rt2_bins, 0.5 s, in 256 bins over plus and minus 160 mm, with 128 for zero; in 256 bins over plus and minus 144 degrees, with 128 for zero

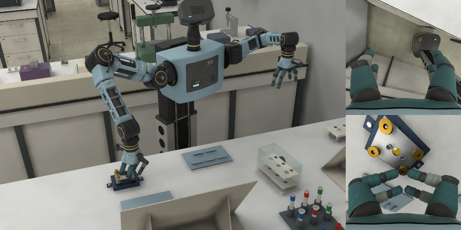R 272 -493 48, 2 1 -100, -32 95 1, 13, tips 19 -15 109, 19 14 109, -19 10 108, -19 -9 108. L 279 402 211, 0 0 -100, 0 -100 0, 112, tips 19 66 131, 19 -66 131, -19 -66 131, -19 66 131. Base. Camera 1361 -1053 988, -72 50 -48, 59 81 -4

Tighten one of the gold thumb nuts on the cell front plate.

0 106 123 132 128 128 159 224 128 129 128 128 128 128 128 131 129 128 124 129 128 128 128 128 128 128 0 128 128 128 128 128 128 128 128 128 128 128 128 128 128 128
